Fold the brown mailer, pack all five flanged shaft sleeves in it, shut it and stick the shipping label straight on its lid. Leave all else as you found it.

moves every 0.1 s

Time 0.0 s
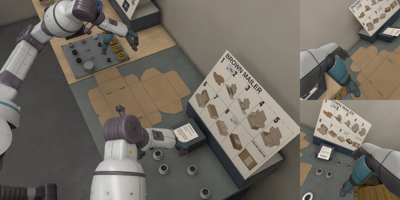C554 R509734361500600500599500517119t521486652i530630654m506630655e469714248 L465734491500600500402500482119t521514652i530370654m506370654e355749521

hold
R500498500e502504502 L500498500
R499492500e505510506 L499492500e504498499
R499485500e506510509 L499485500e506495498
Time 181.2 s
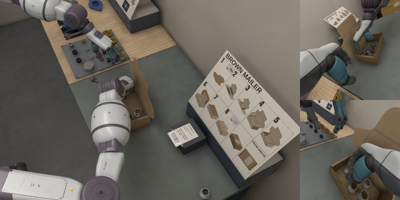C554 R466787462483598512562501578027t521536653i530582654m505584655e462726319 L448762501512599495408513537049t521477653i530408655m506407655e311693546

R501533498e497514499
R500521499
R499515499t500508498i499496499m501495498
R500506500t500503500i500499500m500498500
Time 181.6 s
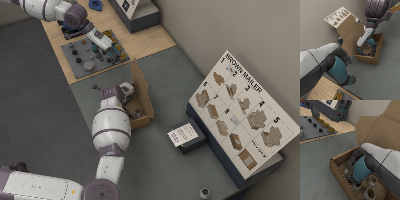C554 R466796461483598513562500578027t521535653i530582654m506584654e461731319 L448762501512599495408513537049t521477653i530408655m506407655e311693546

Rt500499500i500501500m500501500
hold
Rt500499500i500501500m500501500
Ri500501500m500501500
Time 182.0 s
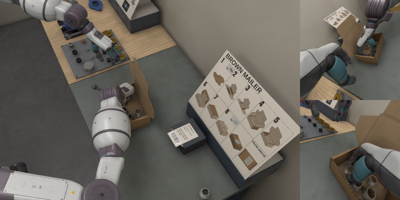C554 R466796461483598513563500578031t521533653i530584654m505585655e461732319 L448762501512599495408513537049t521477653i530408655m506407655e311693546

R500500500t500497500i500503500m500503500
Rt500496500i500504500m500504500
Ri500502500m500503500
Rt500497500i500501500m500501500
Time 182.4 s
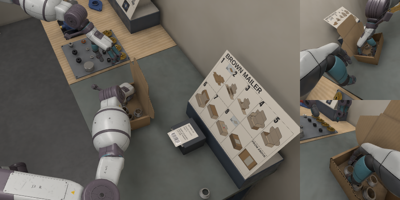C554 R466796461484598513563500578038t521530653i530587654m505589655e461732319 L448762501512599495408513537049t521477653i530408655m506407655e311693546

R500498500
R500487500
R500474500
R500461500i500501501e504478500
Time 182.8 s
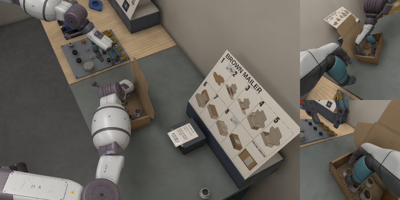C554 R466788461484598513563500578039t521529653i530587654m505589655e462729318 L448762501512599495408513537049t521477653i530408655m506407655e311693546

R500456500e504475500
R500469500
R499490500
hold
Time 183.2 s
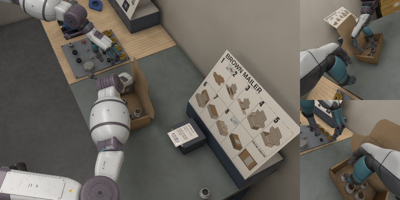C554 R466778461484598513563500578039t521528653i530588655m505589655e463722318 L447762501512599495408513537049t521477653i530408655m506407655e311693546

hold
hold
hold
R500477500t500497500i500502500m500502500
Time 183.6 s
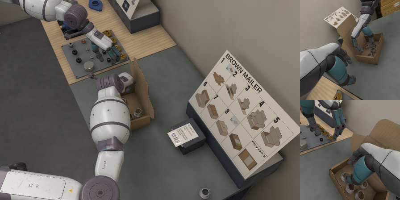C554 R466777461483598513563501578040t521528653i530588655m505589655e463722318 L448762501512599495408513537049t521477653i530408655m506407655e311693546

R501455499t500496500i500503500e503476500
R502446495500498499500e503469497
R503452489499496497500
R508467477500491495500
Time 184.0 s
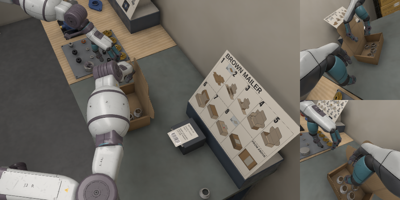C554 R467755458486598512559498581045t521525653i530591655m505591655e464712316 L447762501512599495408513537049t521477653i530408655m506407655e311694546

R513484466500486493500
R516496460500484491500
R516500460500484491500e491498460
R515501461500485492500e489497459
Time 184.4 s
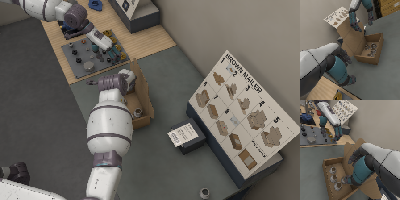C554 R473753441497599510538492592046t521525653i530591655m505591655e460710299 L448762501512599495408513537049t521477653i530408655m506407655e311694546

R514500461500485492500e488499462
R514501460500484491500e487501463
R517501459500484492500e486502465
R524499459500487493500e485501466
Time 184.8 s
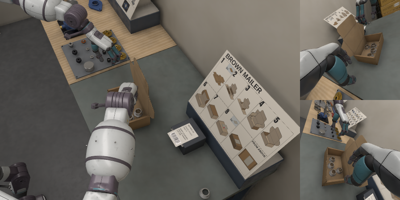C554 R480753423508599511514488598046t521525653i530591655m505591655e454710282 L448762501513599495408514537049t521477653i530408655m506407655e311693546

R530500458500489494500e485501469
R535502460500493496500e487502475
R539501463499496498500e490501481
R540500465499497499500e492502486
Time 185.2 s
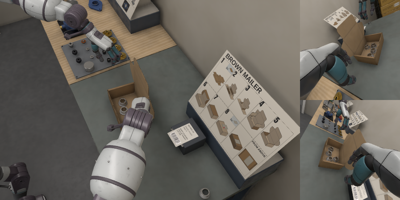C554 R495753405513598512503488599046t521525653i530591655m505591655e447711271 L448762501512599495408513537049t521477653i530408655m506407655e311693546

R540500466500497499500e493502488
R540500465500498499500
R540501464499498498500
R540500464499497498500
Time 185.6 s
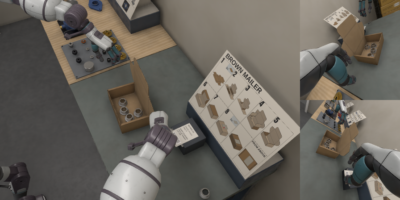C554 R513753389515598512498488599046t521525653i530591655m505591655e444712266 L448762501512599495408513537049t521477653i530408655m506407655e311693546

R540500465499497498500e497500496
R540500465500498498500e499500499
R540500465500498498500e501499501
R539501465499498499500
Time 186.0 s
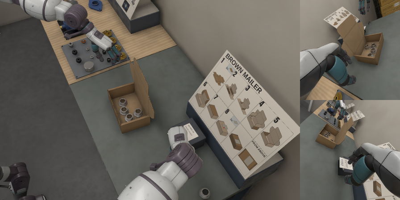C554 R530754373516598513494487599046t521525653i530591655m505591655e444713265 L447763501512599495408513537049t521477653i530408655m506407655e311693546

R540500465499497498500
R540500465499497498500
R540501465499498498500
R540502466499498498500e508498516
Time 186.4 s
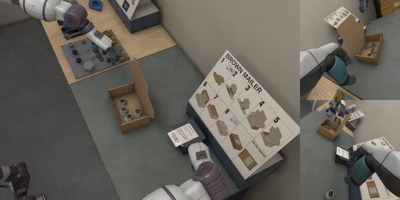C554 R547753357518597514489488599046t521525653i530591655m505591655e447714270 L448762501512599495408513537049t521477653i530408655m506407655e311693546

R538507467499498498500e510498519
R529522475e509505517
R518539484499499499500e505513512
R509549493e500517506
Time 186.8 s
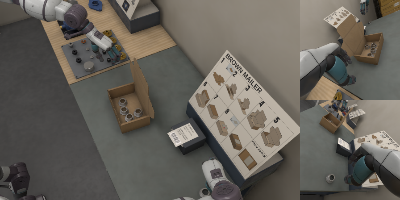C554 R557765347519597515486488598046t521525653i530591655m505591655e451716277 L448762501512599495408513537049t521477653i530408655m506407655e311693546

R503550498
R500541500
R499528501
R499514500
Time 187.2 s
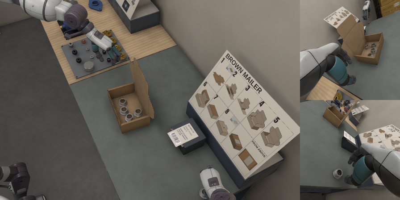C554 R557781347519597514486488598046t521525653i530591655m505591655e450724279 L448762501512599495408513537049t521477653i530408655m506407655e311693546

hold
R500500500
hold
hold
hold
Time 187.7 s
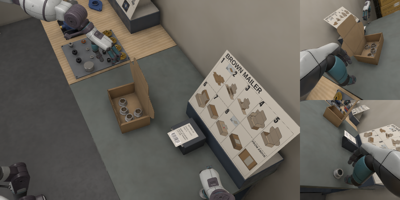C554 R557781347519597514487489598046t521525653i530591655m505591655e450724279 L448762501512599495408513537049t521477653i530408655m506407655e311693546

R496512500
R493524500
R494531500e497509497
R497529500
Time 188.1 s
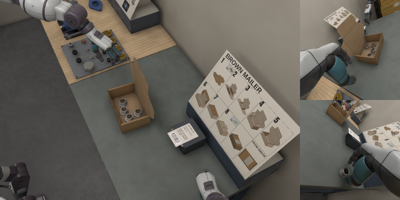C554 R555792347519597514487489598046t521525653i530591655m505591655e449727278 L448762501512599495408513537049t521477653i530408655m506407655e311693546

R499523500
R499515501
R499507500
Rt501500500
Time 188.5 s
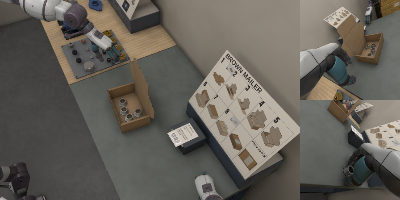C554 R555796347520597514487489598045t520525653i530591655m505591655e449730278 L447762501512599495408513537049t521477653i530408655m506407655e311693546

hold
R501503500t502502500i500496499m500497499
Rt502505500i500493499m500494499
hold
Rm500496500
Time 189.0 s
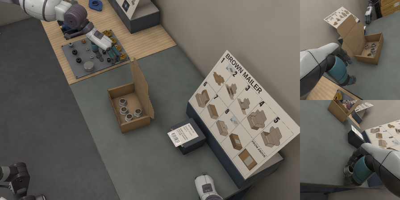C554 R555797346520597513487489599038t520527653i530585654m505586654e449730278 L447762501512599495408513537049t521477653i530408655m506407655e311693546

Rt501504500i500497500m500496500
R500503501t501504500i500497500m500496500
Rt501505500i500497500m500496500
Rt501505500i500496500m500496500
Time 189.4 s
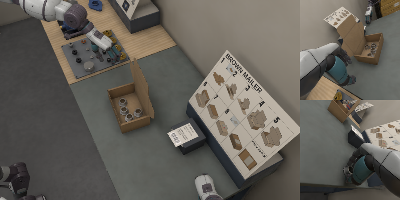C554 R555797347520597513487489599032t520529653i530582654m505581654e449730278 L447762501512599495408513537049t521477653i530408655m506407655e311693546

Rt502506500i500502500m500496500
Rt502506500m500496500
Rt501506500m500501500
Rt502504499i499497500m501500500
